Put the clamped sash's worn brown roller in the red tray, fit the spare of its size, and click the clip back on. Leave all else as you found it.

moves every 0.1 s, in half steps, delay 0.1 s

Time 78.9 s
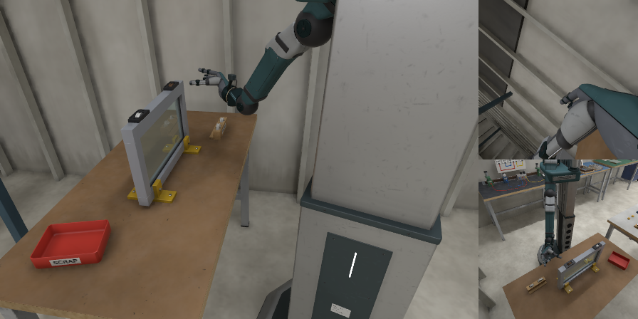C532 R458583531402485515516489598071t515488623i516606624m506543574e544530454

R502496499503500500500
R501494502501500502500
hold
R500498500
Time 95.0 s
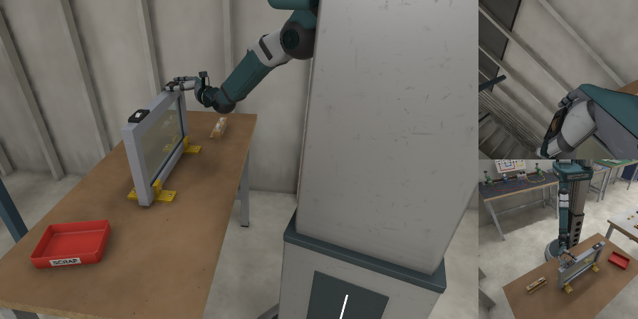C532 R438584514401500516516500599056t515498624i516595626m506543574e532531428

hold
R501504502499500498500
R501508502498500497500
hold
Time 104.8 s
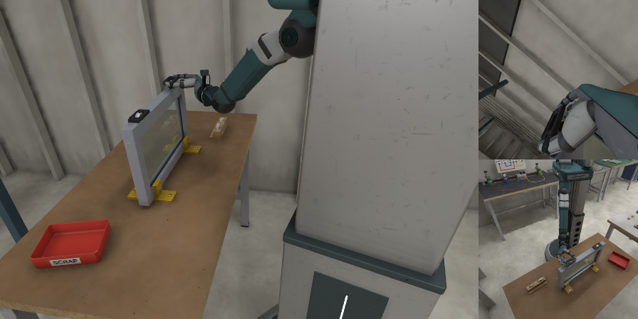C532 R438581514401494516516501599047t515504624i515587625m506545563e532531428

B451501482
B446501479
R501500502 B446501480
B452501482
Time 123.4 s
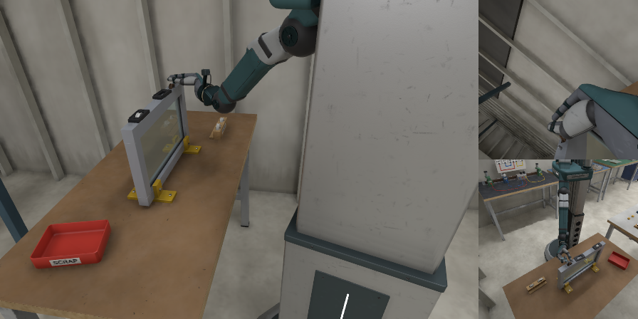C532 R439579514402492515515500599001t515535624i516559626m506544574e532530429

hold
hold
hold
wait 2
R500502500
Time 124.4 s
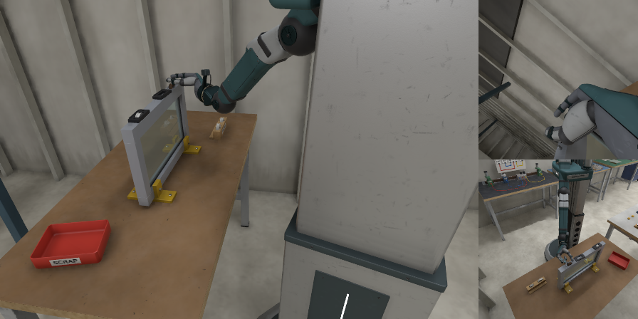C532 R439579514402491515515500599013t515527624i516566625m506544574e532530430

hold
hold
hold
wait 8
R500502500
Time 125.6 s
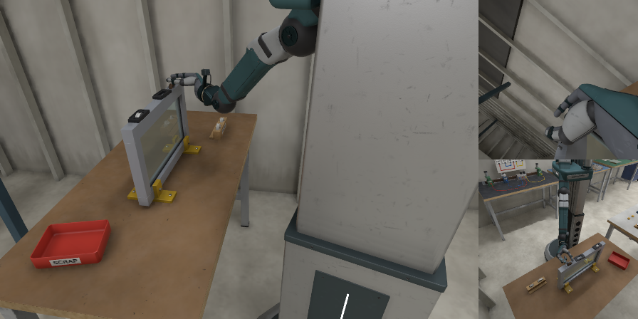C532 R439579514402492515515500599013t515527624i516566625m506544574e532530429

R500500500
hold
hold
hold
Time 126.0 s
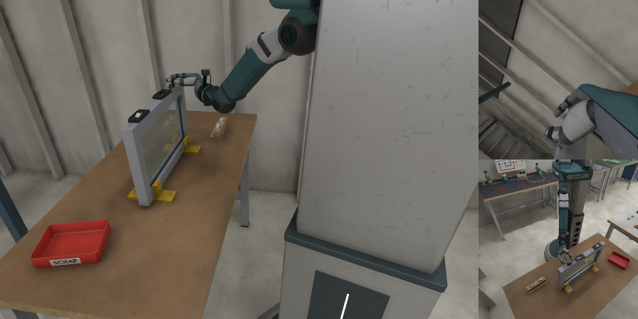C532 R439579514402492515515500599013t515527624i516566625m506544574e532530430

hold
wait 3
R500502500
hold
hold
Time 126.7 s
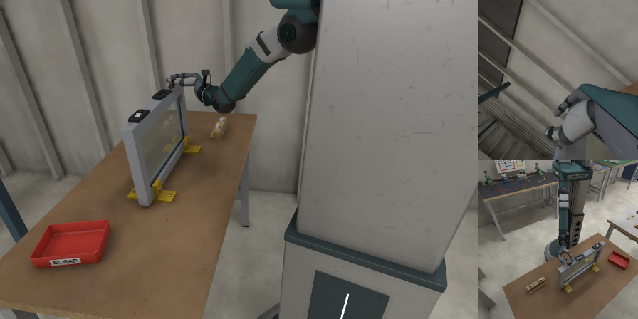C532 R439580514402492515515500599013t515527624i516566625m506544574e531529430

hold
hold
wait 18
R500504500e500506500
R500518500e500518500
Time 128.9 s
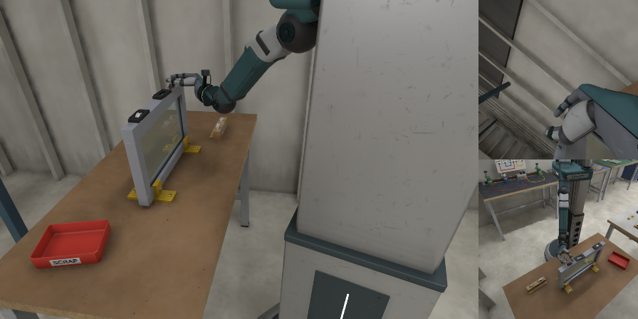C532 R439580514402492515515500599013t515527624i516566625m506544574e531528431

R500530500e500530500
R500530500e500532500
R500518500e500520500
Re500506500
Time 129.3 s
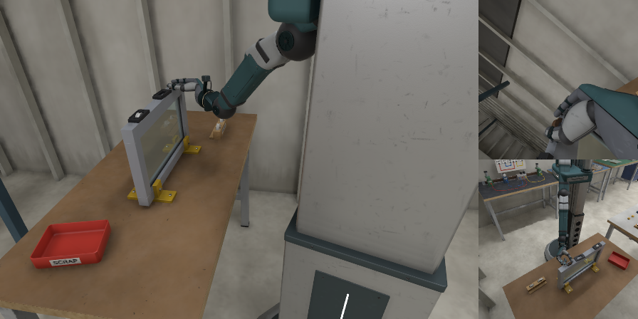C532 R439585514402491515515500599013t515527624i516566625m506544574e531533431

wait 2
Ri499503501
Rt498500500i498503501
hold
R500506500i498503500e500504500
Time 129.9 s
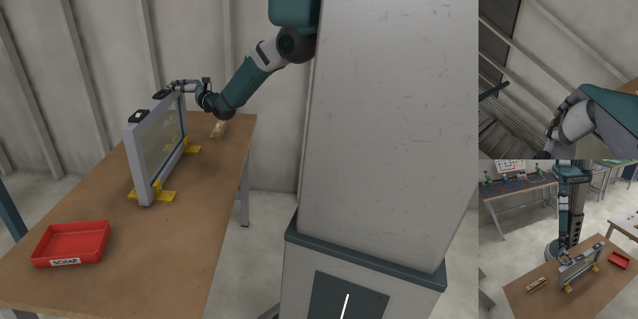C532 R439585514402491515515500599012t516527624i515565626m506544574e531534431

R500510500e500506500
R500512500i499504500e500506500
Re500504500
Rt497500500i498506501
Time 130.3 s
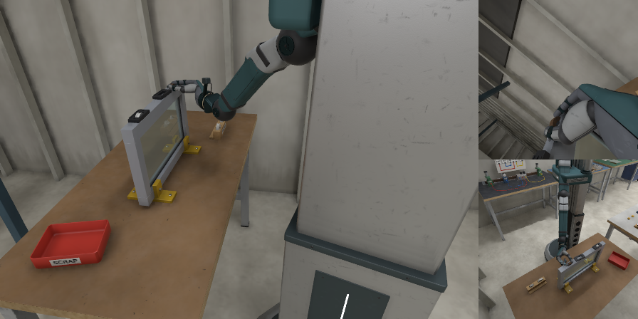C532 R439586514402491515516499599012t517527625i516564625m506544574e531535431

hold
Rt496500499i498507501
Rt495500499
Rt497504499i499501500
Rt499505499i500498499m500500497
hold
Rm501500497
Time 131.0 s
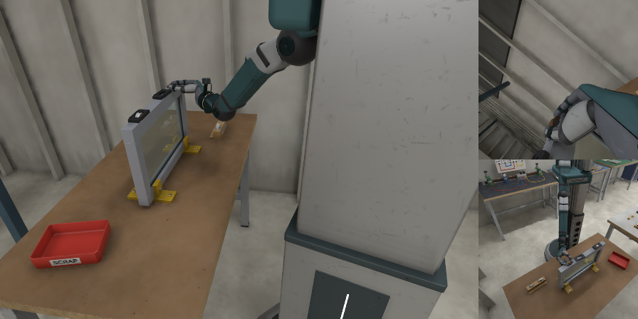C532 R439586514402491515516499599012t517527624i516564625m506544574e531535431

Ri499499500m501500497
hold
hold
R500506500e500496500
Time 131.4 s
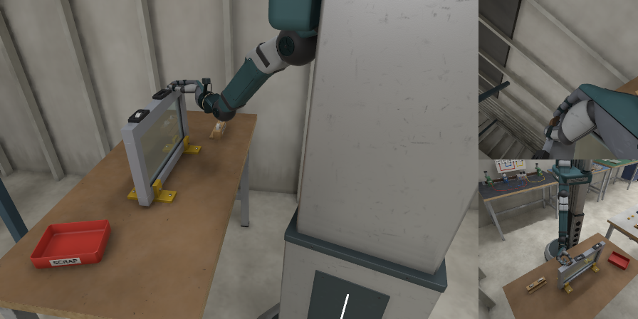C532 R439586515402491515516499599012t518527624i516564625m507544569e531535431

R500498500e500490500
R500490500e500482500
R500488500e500482500
Ri500498500m500500499e500492500
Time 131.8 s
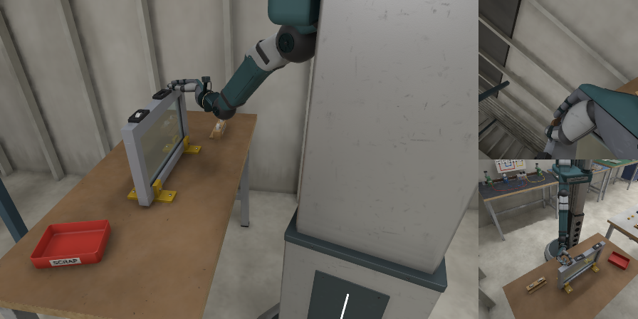C532 R439584515402491515516500599009t517529624i515563625m507544569e531534431

R500498497e500498500
hold
R500500500t499502500
Ri500499500
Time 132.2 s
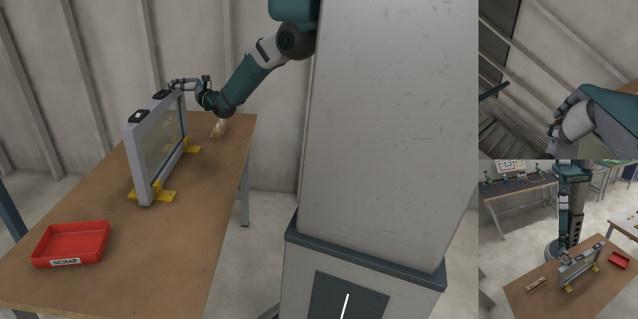C532 R439584514402492515515500599007t516531623i515562625m507544568e531532431

hold
Rt499502500i500498500
hold
Rt499503500
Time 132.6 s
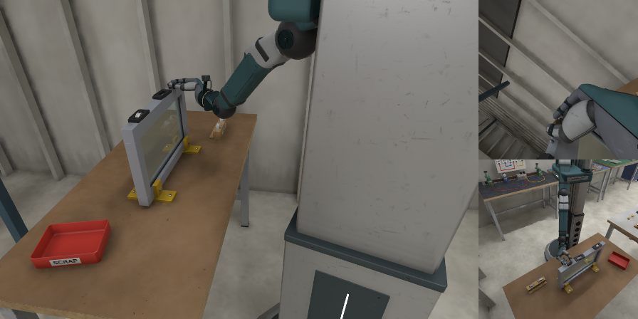C532 R439584514402492515515500599005t516532624i516561625m507544568e530532431

Ri500498500
hold
Ri500499500
Rt499498500i500503500m499500502
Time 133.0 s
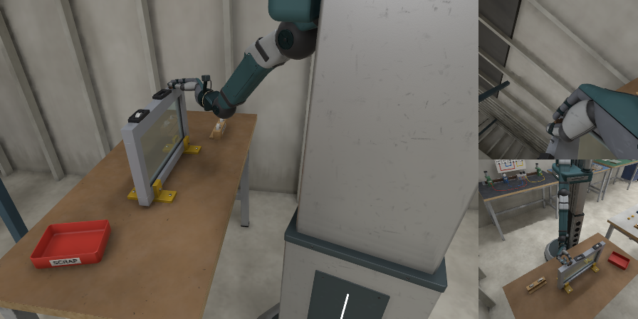C532 R439584514402492515515500599003t516533624i516560625m507544568e530532431

Rt499494500i500507500m499501503
Rt499493500m499501504
Rt499494500m500500502
Rt499497500i499502500m500500502
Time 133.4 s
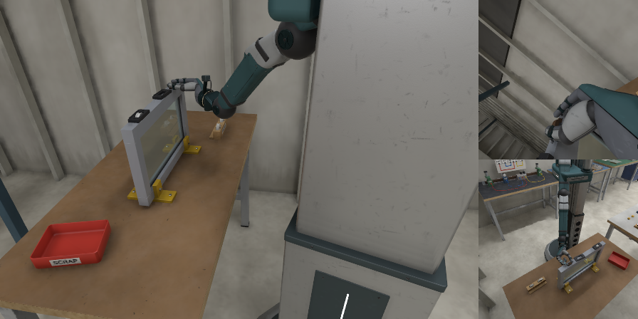C532 R439584514402492515515500599011t516528624i516565625m506545571e530532431

hold
Rt500501500m500500501
Rt500501500m500499501
hold
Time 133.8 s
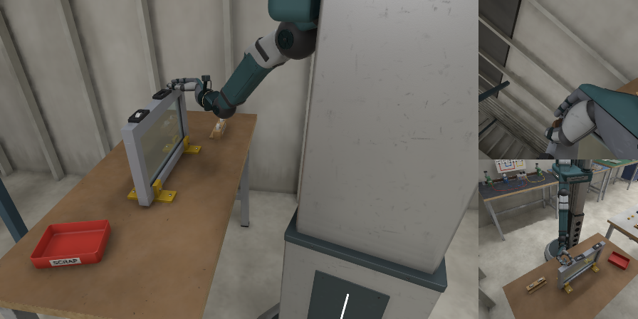C532 R439584514402492515515500599015t515526624i515567625m506544573e530532431

hold
R500496500e503502498
R500486500e503492498
R502478499e502480499
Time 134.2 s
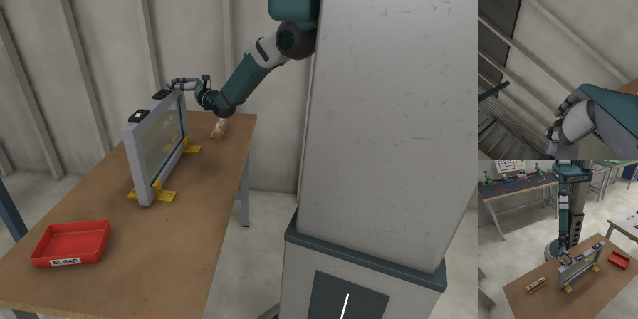C532 R438584515402492515515500599014t515526624i515567625m506544574e531532431

R502480499e500478500
Re500490500
R500498500
Re502500499
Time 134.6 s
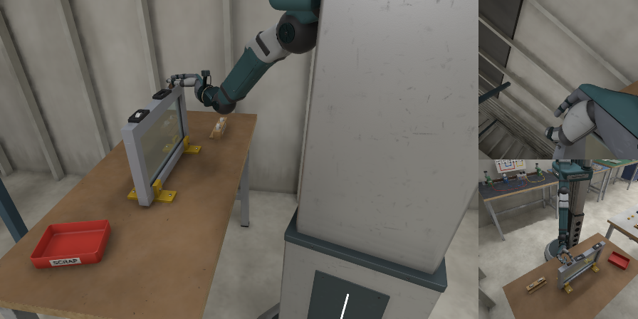C532 R439580514402492515515500599014t515527624i515567625m506544574e531529431

hold
hold
hold
B505500500
